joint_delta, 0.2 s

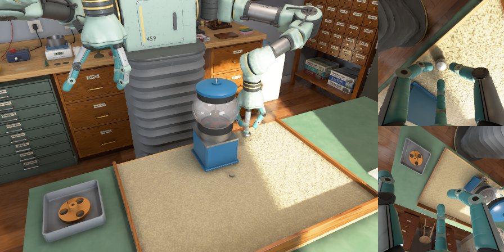R joints 112 41 -91 95 -117 126 98, 497 -222 1136, 0 0 -100, -6 100 0, 82, tips 0 -101 137, 20 12 146, -20 11 146. L joints 83 48 -106 122 -132 89 133, 396 219 841, 0 0 -100, 12 99 0, 39, tips 0 27 146, 24 -14 146, -24 -14 146. Torso joints 377. Base. Camera 1120 -246 1393, -80 26 -55, 33 94 -3

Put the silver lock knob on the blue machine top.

R496501501503499497503499t500500500i500500500m500499499 L467492490478476472510501t500500500i500500500m500500500 T503 B500500500
